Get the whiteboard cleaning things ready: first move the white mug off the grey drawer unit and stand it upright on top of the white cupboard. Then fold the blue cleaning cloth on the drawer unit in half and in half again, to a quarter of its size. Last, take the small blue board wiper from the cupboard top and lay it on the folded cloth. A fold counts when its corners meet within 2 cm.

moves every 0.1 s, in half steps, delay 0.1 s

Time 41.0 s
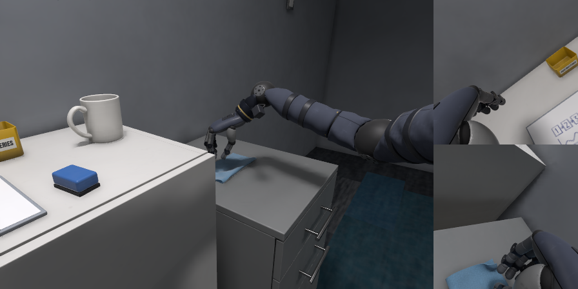C521 R499586431487599501401487506012t515534624i521560625m504560626r487561622l472562610e585556378 L405490290500600500579500439096t515512623i521394624m504394625r487393622l472396602e432489210

R494514502501500497500
R488528504
R486540505499500498500
R491542504499500498500
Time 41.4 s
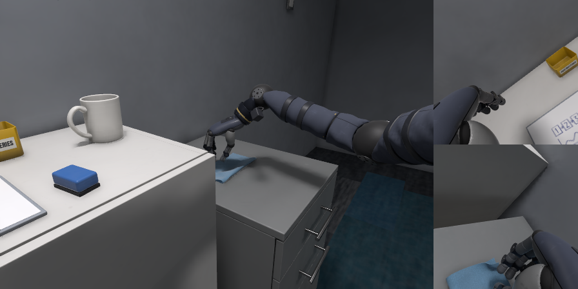C521 R498589431489599501401489505012t515534624i521560625m504560626r487561622l472562610e583557378 L405490290500600500579500439096t515512623i521394624m504394625r487393622l472396602e432489210

R496536501
R499526498
R500518500
R498514501t500497500i500503500m500503500r500503500l500503500
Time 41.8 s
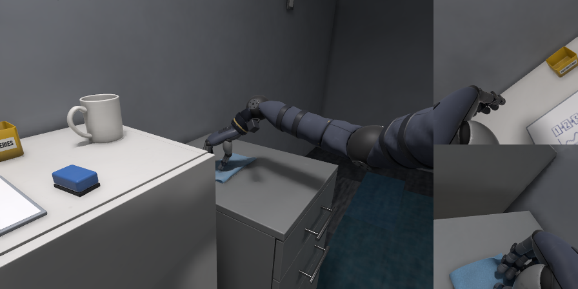C521 R497597432489599500401489506012t515534624i521560625m504560626r487561622l472562610e580559377 L405490290500600500579500439096t515512623i521394624m504394625r487393622l472396602e432489210

R497508499501500497500
R494504499501500494500t500495500i500504500m500504499r500504500l500504499
R493504500501500494500t500494501i500503500m500503500r500503500l500504499
R493504500499500496500t501493501i500504500m500504500r500504500l500504500
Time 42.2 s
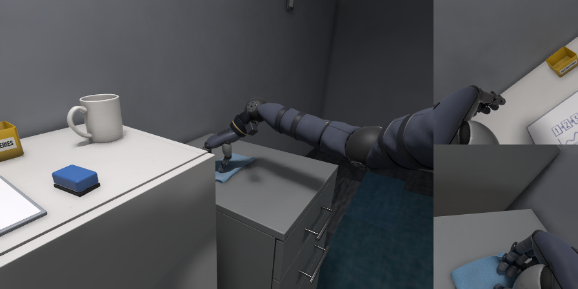C521 R496598432491600501401491506017t515532624i521563625m504563625r487564622l472565609e579559377 L405490290500600500579500439096t515512623i521394624m504394625r487393622l472396602e432489210

R496504501498500497500t501492501i500504500m500504500r500504500l500504500
R496504501499500496500t501492500i500504500m500504500r500504500l501503500
R494506499t501491500i500504500m500504500r500504500l501504500
R494506499t501491500i500504500m500504500r500504500l500504500
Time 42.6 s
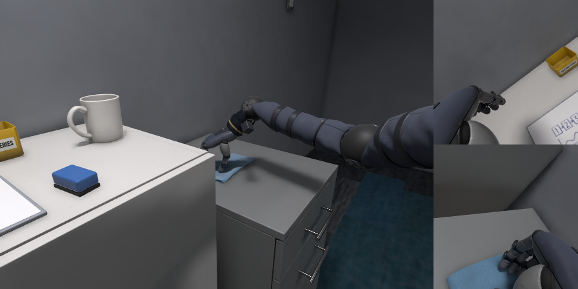C521 R495598432494600500400494506028t515525624i521568625m504568625r487569622l472570609e576558378 L405490290500600500579500439096t515512623i521394624m504394625r487393622l472396602e432489210

R494504499499500498500t501491500i500504500m500504500r500504500l500504500
R496504501t501490500i500505500m500505500r500505500l500505500
R496504501501500497500t500491500i500504500m500504500l500504500
R496504501t500491500i500505500m500505500r500505500l500505500
